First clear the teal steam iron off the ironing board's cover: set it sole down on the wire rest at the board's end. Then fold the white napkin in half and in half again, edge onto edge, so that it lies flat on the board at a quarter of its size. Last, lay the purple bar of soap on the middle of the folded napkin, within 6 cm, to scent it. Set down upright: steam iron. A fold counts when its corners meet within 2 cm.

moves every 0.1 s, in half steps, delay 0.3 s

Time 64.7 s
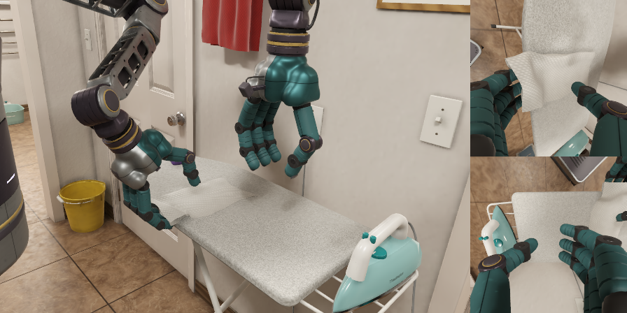C523 R526584444500600500433500574050t500460732i537538735m500538734r463538734e470438366 L463628477541583537561445557103t500567732i537436734m500436734r463435734e433509545

L489500491497500502500t500493500i500507500m500507500r500507500
L488500489497500502500t500490500i500510500m500510500r500509500
L488500489496500505500t500488500i500512500m500512500r500507500
L489500491t500488500i500512500m500512500r500511500
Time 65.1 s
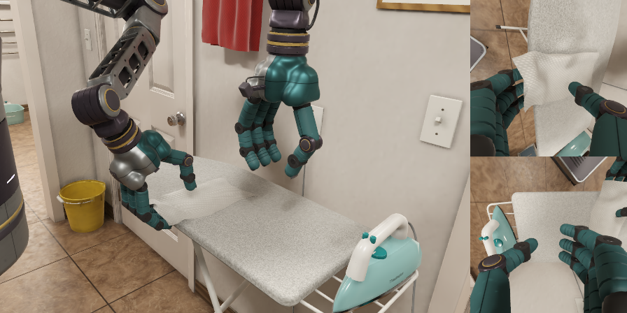C523 R526584444500600500433500574050t500460732i537538735m500538734r463538734e470438366 L462629475538585536563448558088t500559732i537443734m500443734r463445734e433509545

L489498491497500502500t500498500i500501500m500501500r500501500
L489500491495500503500t500495499i500502500m500502500r500504500
L490500492t500495500i500504500m500504500r500504500
L493500493498500504500t500489500i500511500m500511500r500510500
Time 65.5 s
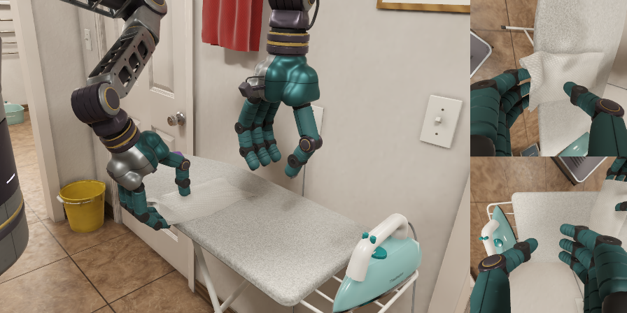C523 R526584444500600500433500574050t500460732i537538735m500538734r463538734e470438366 L460629473536587534564450559063t500547732i537456734m500456735r463455735e432509545

L492500491498500504500t500488500i500512500m500512500r500512500
L492500491496500505500t500488500i500512500m500512500r500512500
L490502492495500503500t500488500i500512500m500512500r500512500
L490502492497500502500t500488500i500512500m500512500r500512500
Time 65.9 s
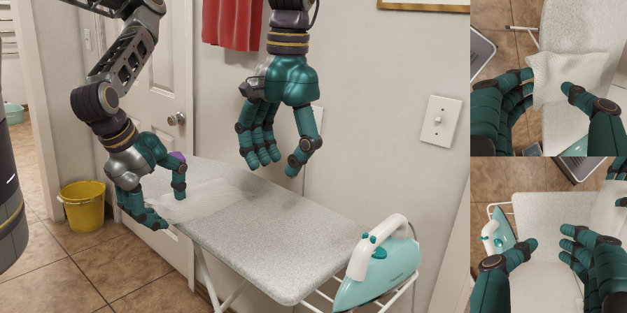C523 R526584444500600500433500574050t500460732i537538735m500538734r463538734e470438366 L458630472535588532565453560055t500542732i537460734m500459735r463459735e432509546

L490502492497500502500t500495500i500505500m500505500r500505500
L492502491496500505500t500495500i500505500m500505500r500505500
L492502491t500495500i500505500m500505500r500505500
hold
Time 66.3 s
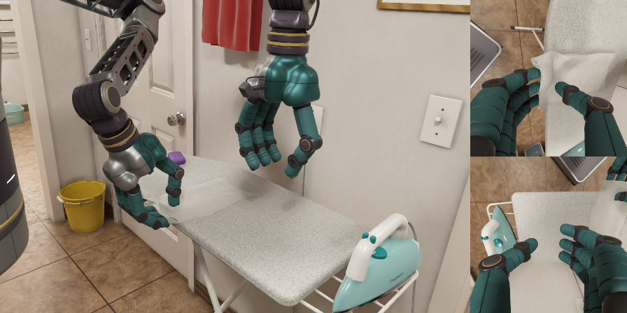C523 R526584444500600500433500574050t500460732i537538735m500538734r463538734e470438366 L456631471532590530566456561025t500528732i537474735m500474735r463474735e431509546

Lt500495500i500505500m500505500r500505500
Lt500495500i500505500m500505500r500505500
Lt500495500i500505500m500505500r500505500
Lt500495500i500505500m500505500r500506500
